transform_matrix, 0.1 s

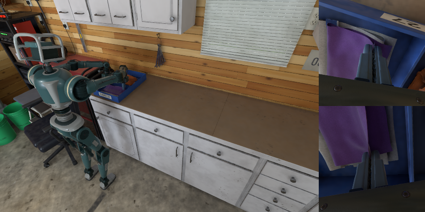R 553 -132 46, -23 1 -97, 97 -1 -23, 2. L 553 80 46, -22 -3 -97, 97 2 -22, 2. Base. Camera -542 -1189 984, 67 40 -63, 48 -88 -5
right matrix: 0.007 0.974 -0.226 0.553 1.000 -0.005 0.009 -0.132 0.008 -0.226 -0.974 0.046; gripper: 0.002
left matrix: -0.022 0.974 -0.224 0.553 1.000 0.017 -0.025 0.080 -0.021 -0.224 -0.974 0.046; gripper: 0.002
base: 0.000 0.000 0.000

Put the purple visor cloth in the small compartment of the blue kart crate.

right matrix: 0.007 0.972 -0.233 0.557 1.000 -0.006 0.006 -0.131 0.005 -0.234 -0.972 0.044; gripper: 0.016
left matrix: -0.022 0.974 -0.227 0.557 1.000 0.019 -0.017 0.079 -0.013 -0.227 -0.974 0.045; gripper: 0.015
